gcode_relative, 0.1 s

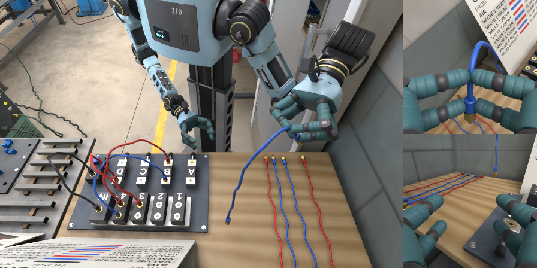R 244 175 940, 44 90 -3, 90 -44 0, 60, tips 18 -38 131, 19 38 131, -19 38 131, -19 -38 131. L 365 464 1243, 88 -10 -46, -28 -90 -33, 0, tips 19 8 108, 19 -8 107, -19 -11 107, -19 12 107. Base. Camera 670 483 1591, -52 -38 -77, -53 84 -6

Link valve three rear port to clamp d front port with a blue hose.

T1 G91 G1 X0.0 Y0.0 Z0.0 A0.0 B0.0 C0.0 S59.6
T2 G91 G1 X-5.2 Y-9.9 Z5.7 A1.9 B-1.8 C-3.9 S0.0
